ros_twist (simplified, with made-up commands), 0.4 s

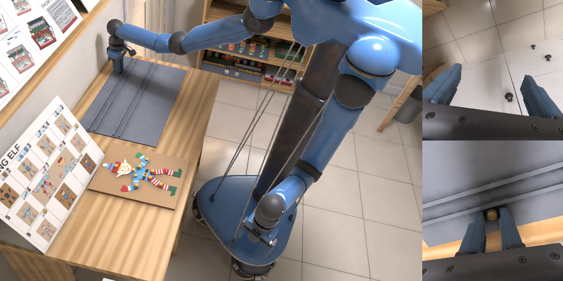R 385 -743 22, 0 0 -100, 80 60 0, 25. L 407 303 28, 3 1 -100, -26 97 0, 94. Base. Camera 964 578 1120, -47 -49 -74, -80 58 13

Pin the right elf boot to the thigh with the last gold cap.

right_twist: {linear: {x: 0.001, y: 0.000, z: -0.004}, angular: {x: 0.00, y: 0.00, z: 0.00}}
right_gripper: {position: 0.000}
left_twist: {linear: {x: 0.000, y: 0.000, z: 0.000}, angular: {x: 0.00, y: 0.00, z: 0.00}}
left_gripper: {position: 0.094}
cmd_vel: {linear: {x: 0.000, y: 0.000}, angular: {z: 0.000}}
